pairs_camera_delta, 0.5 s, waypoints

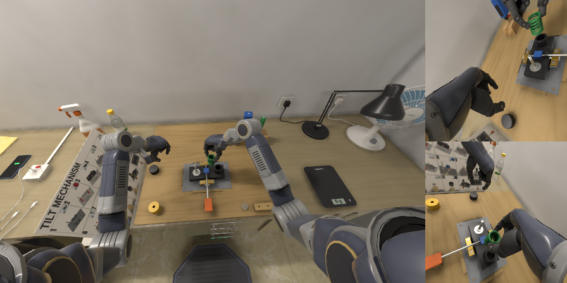R -8 67 673, -16 77 61, -76 -49 43, 16, tips 15 23 125, 15 64 126, 6 45 63, -10 43 56, -22 42 51. L -226 65 695, -4 61 79, -59 62 -51, 20, tips 15 -22 124, 15 -71 125, 6 -43 74, -10 -40 66, -22 -39 60. Base. Head -4 50. Camera 758, 0 -64 -77

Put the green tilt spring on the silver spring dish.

R: position x=-72 y=+1 z=+4 rotation rx=+0.1 ry=-0.5 rz=+0.5 grip=-15 thumb thumb_x=+1 thumb_y=+13 thumb_z=-2 index index_x=+2 index_y=-13 index_z=-4 middle middle_x=+0 middle_y=+0 middle_z=+1 ring ring_x=+0 ring_y=-1 ring_z=+0 little little_x=+0 little_y=+0 little_z=+0 | L: position x=+0 y=+0 z=-1 grip=+1 thumb thumb_x=+0 thumb_y=+0 thumb_z=+0 index index_x=+0 index_y=+0 index_z=+0 middle middle_x=+0 middle_y=+0 middle_z=+0 ring ring_x=+0 ring_y=+0 ring_z=+0 little little_x=+0 little_y=+0 little_z=+0 | base forward=+0 left=+0 turn_left=+0.0 | head pan=+0.4 tilt=+0.0
